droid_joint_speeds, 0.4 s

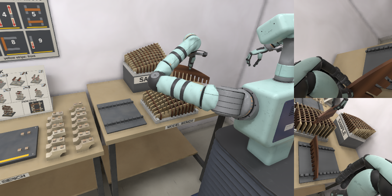R joints 27 97 10 124 134 -85 30, 393 -290 269, 0 0 -100, 77 64 0, 13, tips 13 26 105, 18 52 106, 3 52 106. L joints 79 51 -38 109 104 -101 59, 511 81 250, 4 -2 -100, -76 65 -4, 2, tips 13 -32 104, 18 -46 105, 3 -47 105. Torso joints 228. Base. Camera -328 748 658, 77 -36 -52, -40 -92 4

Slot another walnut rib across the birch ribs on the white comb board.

[0.00, -0.01, -0.02, 0.01, -0.02, 0.01, 0.00, 0.83, 0.000, 0.000, 0.000, 0.000, 0.000, 0.000, 0.000, 0.000, 0.000, -0.36, 0.16, 0.37, -0.13, 0.39, 0.05, -0.95, 1.00, 0.000, 0.000, 0.000, 0.000, 0.000, 0.000, 0.000, 0.000, 0.000, 0.006, 0.000, 0.000, 0.000]
